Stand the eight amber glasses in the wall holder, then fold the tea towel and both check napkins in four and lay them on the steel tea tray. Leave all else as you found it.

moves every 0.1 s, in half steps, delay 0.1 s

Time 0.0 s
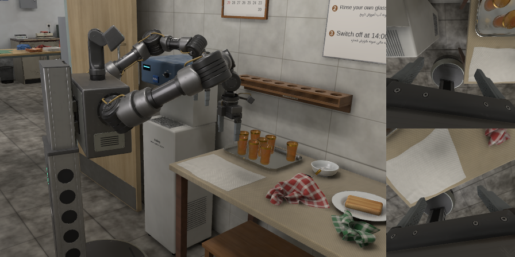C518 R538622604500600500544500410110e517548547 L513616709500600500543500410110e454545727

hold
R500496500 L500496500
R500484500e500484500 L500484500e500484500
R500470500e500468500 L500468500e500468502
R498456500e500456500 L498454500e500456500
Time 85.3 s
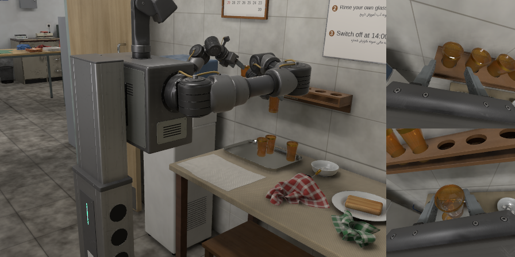C518 R597593670553553566578500438052e587555567 L562575744566553554563500423062e482598686

R518406529500498500500e482442514
R526408536500496498500e480446515
R533418541e475454521
R546438550e470468528
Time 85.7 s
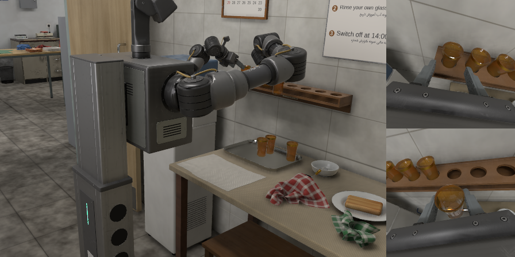C518 R602574677552553567579499439052e583544571 L562575744566553554563500423062e482598686

R557460560502498500500e466482540
R563484561
R561500555
R551508545
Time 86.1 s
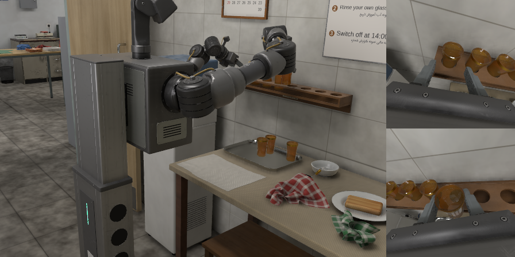C518 R613570688551553568580500440052e577541578 L562576744566553554563500423062e482598686

R541508538500498498500
R529506526
R522504517
R511504508
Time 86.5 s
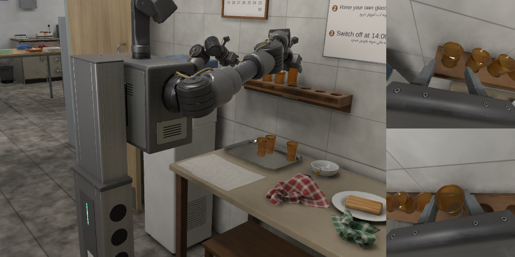C518 R621571695550553568581500441052e567543590 L562575744566553554563500423062e482598686

R504502503
hold
hold
hold
R500502500
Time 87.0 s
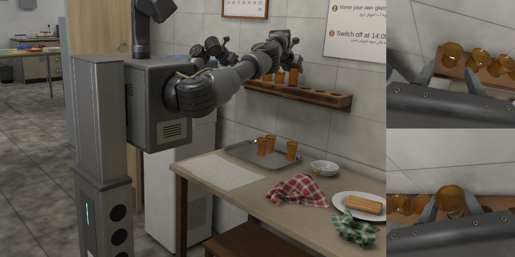C518 R622571696550553568581500441052e566544591 L562575744566553554563500423062e482598686

R500506500
R500510500
R498510500
R498510500
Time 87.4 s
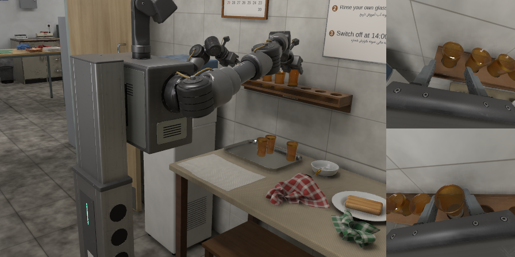C518 R622573696550553568581500441052e567545590 L562576744566553554563500423062e482598686

R500510498
R500512498
R500512500
R500512500
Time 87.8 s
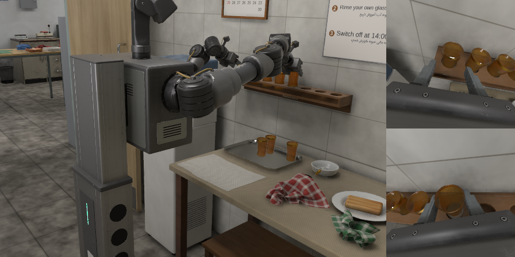C518 R622576696550553568581500441052e568547590 L562575744566553554563500423062e482598686

R500510500
R498510500
R498510500
R500510500
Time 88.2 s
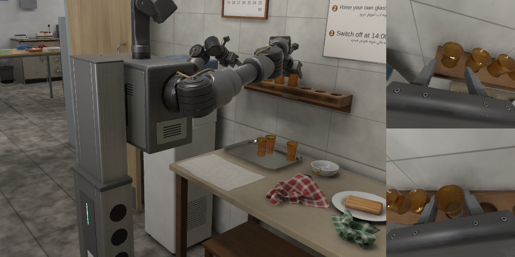C518 R622578696550553568581500441052e569548589 L562575744566553554563500423062e482598686

R500508498
R500506498
R500504500
R500504500
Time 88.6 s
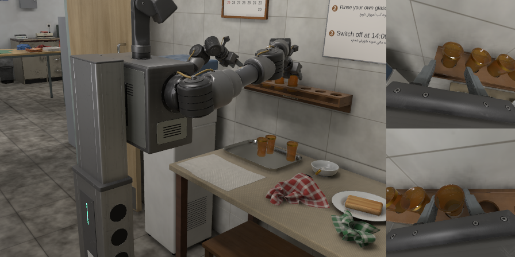C518 R622580696550553568581500441052e570549589 L562575744566553554563500423062e482598686

R500506500
R500506498
R500506498
R500506500
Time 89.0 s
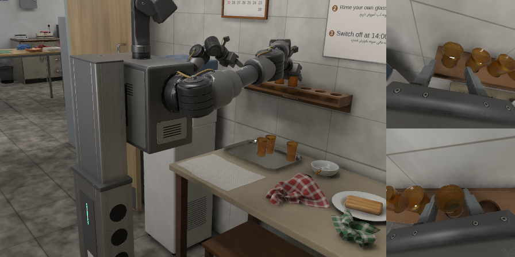C518 R622581696550553568581500441052e570550589 L562575744566553554563500423062e482598686

R500500500
hold
hold
hold
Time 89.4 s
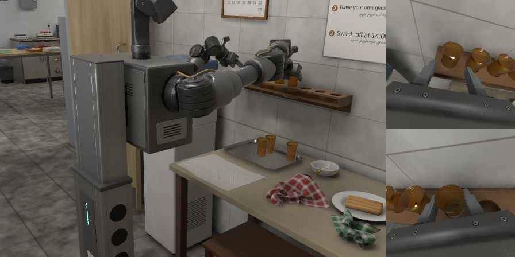C518 R622581696550553568581500441052e570550589 L562575744566553554563500423062e482598686

hold
hold
R500500500500500500510
hold
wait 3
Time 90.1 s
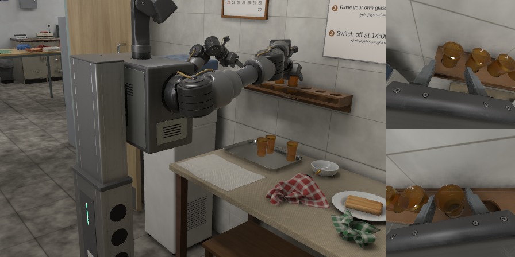C518 R622581696550553568581500441062e570550589 L562575744566553554563500423062e482598686

hold
R493496491
R488494482
R482490471
R473488460
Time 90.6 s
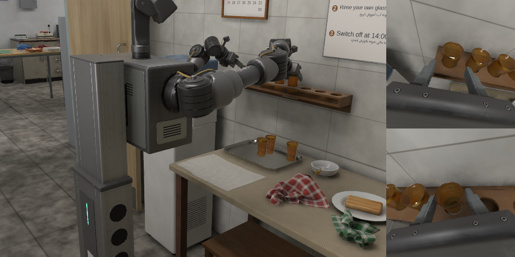C518 R620580693551553568580500441062e574549584 L562576744566553554563500423062e482598686

R460488450
R451496445500500500505
R442524450500502502500e532508456
R437552457
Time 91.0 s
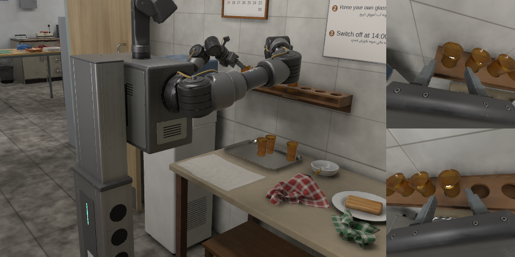C518 R612578684551552568580500441062e581549575 L562575744566553554563500423062e482598686

R434568463500502502500
R436570467500504500500
R437576470
R443580472498502502500
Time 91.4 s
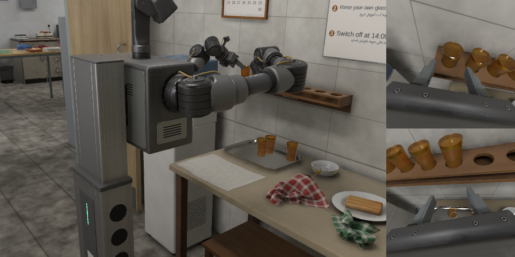C518 R597594675552552567579500439067e586558570 L562576744566553554563500423062e482598686

R451586477498502502500e499546506
R458588484500502500506e495548505
R465594491e495550505
R472596496
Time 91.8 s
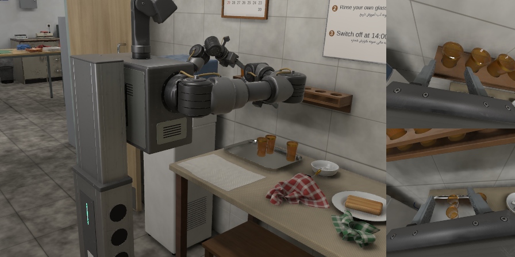C518 R588610672553552567578500438073e585566571 L562575744566553554563500423062e482598686

R480596501498500500497
R483598504e491550505
R485592504e491540505
R487582504e491536505
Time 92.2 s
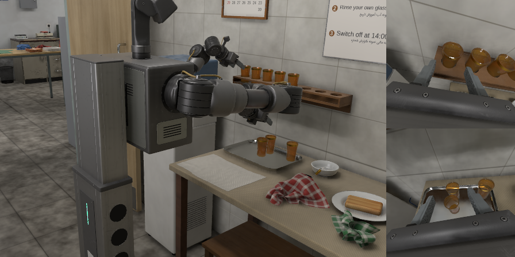C518 R584632673553553566578500437070e583579573 L562575744566553554563500423062e482598686

R491568505e491528507
R494554503e491520507
R494540501e493514505
R494528501e496512503
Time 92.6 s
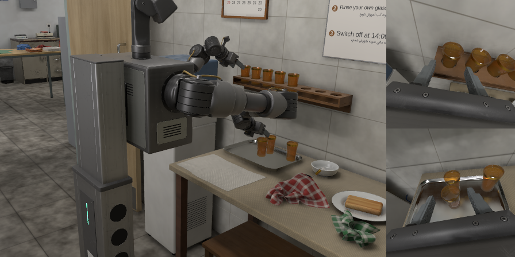C518 R582644673553553566578500437070e581584574 L562575744566553554563500423062e482598686

R498514500e498506502
hold
hold
hold
R503506506
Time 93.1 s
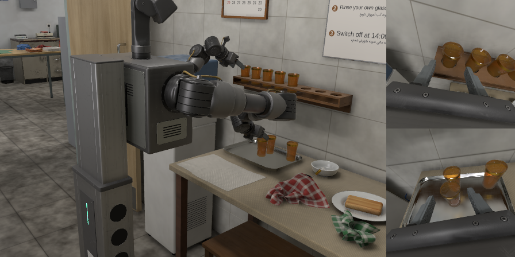C518 R582646673553553566578500438070e581585574 L562575744566553554563500423062e482598686

R508514513
R515524520
R521530527502500500500
R522534529
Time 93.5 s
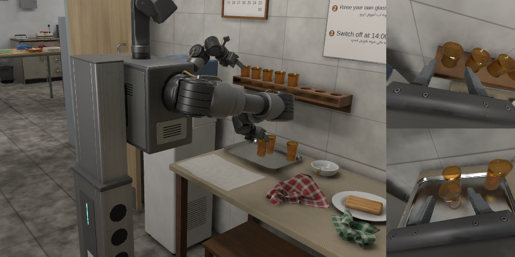C518 R585650677553553566578500437070e579586576 L562575744566553554563500423062e482598686

R520532529
R515526522e482508518
R512518516
R507508509
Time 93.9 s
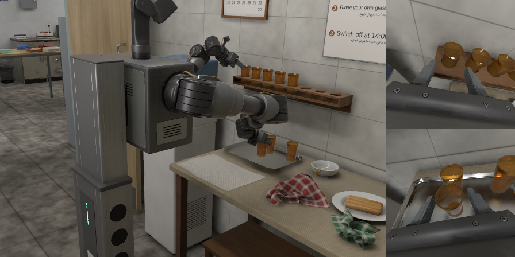C518 R589656682553553566578500437070e575589580 L562575744566553554563500423062e482598686

hold
hold
hold
R500498500500498500497
hold
